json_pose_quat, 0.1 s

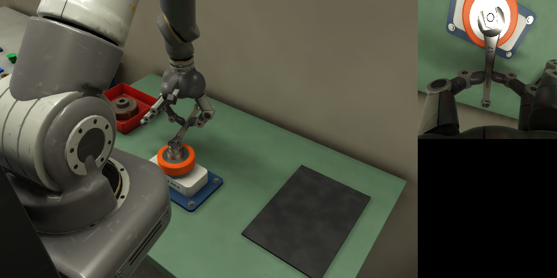R 527 121 125, 0 -2 -100, -18 98 -1, 10, tips 0 -16 157, 30 118 163, 0 17 162, -30 113 166. Base. Camera -142 -325 727, 67 38 -63, 48 -88 -2
{"arm": {"position": [0.527, 0.121, 0.125], "rotation": [0.001, 0.092, -0.996, 0.007], "gripper": 0.010, "thumb": [0.000, -0.016, 0.157], "index": [0.030, 0.118, 0.163], "middle": [0.000, 0.017, 0.162], "ring": [-0.030, 0.113, 0.166]}, "base": [0.000, 0.000, 0.000]}

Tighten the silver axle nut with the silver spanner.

{"arm": {"position": [0.529, 0.104, 0.125], "rotation": [0.001, 0.022, -1.000, 0.010], "gripper": 0.000, "thumb": [0.000, -0.016, 0.156], "index": [0.030, 0.119, 0.162], "middle": [0.000, 0.010, 0.158]}}
